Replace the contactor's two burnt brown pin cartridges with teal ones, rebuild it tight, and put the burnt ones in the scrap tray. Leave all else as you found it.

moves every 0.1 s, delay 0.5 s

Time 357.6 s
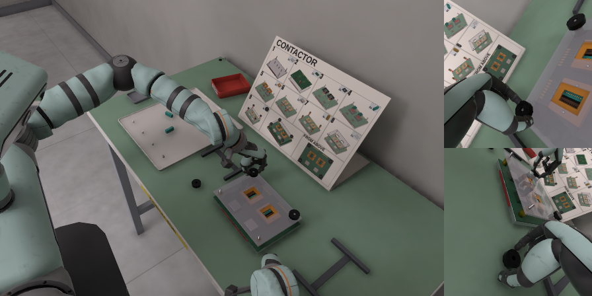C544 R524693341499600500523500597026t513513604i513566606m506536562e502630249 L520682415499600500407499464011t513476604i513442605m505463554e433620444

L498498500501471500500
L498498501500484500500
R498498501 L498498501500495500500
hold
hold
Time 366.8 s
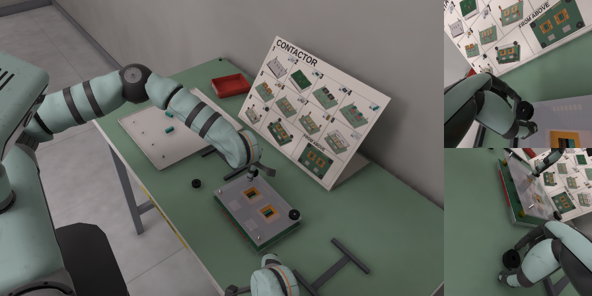C544 R524693341499600500523500597026t513513604i513566606m506536562e503631249 L520682415499600501459500409025t513486605i512435606m505463562e446614423

L499499501499550500500
L500498501499550500500
L500499501499550500500
L500499501499550500500
L499499500498551500500
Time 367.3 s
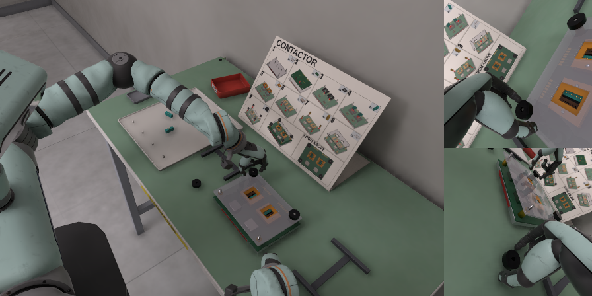C544 R524693341499600500523500597026t513513604i513566606m506536562e502630249 L520682415499600502400499491025t513486605i512435606m505463562e431620445

L498499499499544500500
L498499499499532500500
L497498499500518500500
L497499499501507500500
hold
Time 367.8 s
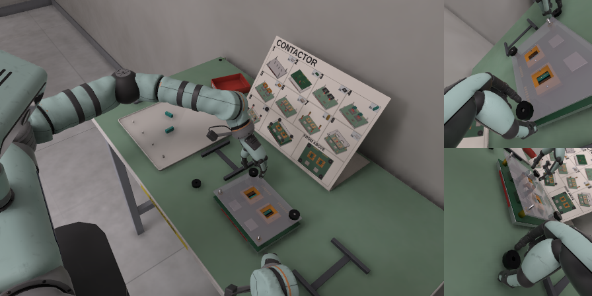C544 R524693341499600500523500597026t513513604i513566606m506536562e502630249 L520682415500600502428498570025t513486605i512435606m505463562e432632445

hold
Lt500499500i500501500
L498498500t500495500i500506500
hold
Lt500495500i500506500
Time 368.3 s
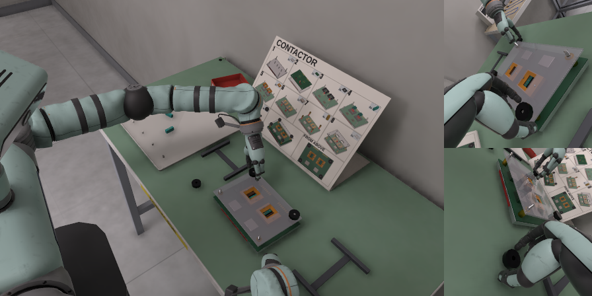C544 R524693341499600500523500597026t513513604i513566606m506536562e502630249 L520682414501600501463500593025t513486605i512435606m505463562e441636434

Lt500496500i500506500
Lt499496500i500506500
Lt499496500i500502500
Lt500495500
Lt501497499i501507498
Lt501492498i502512497m500500498
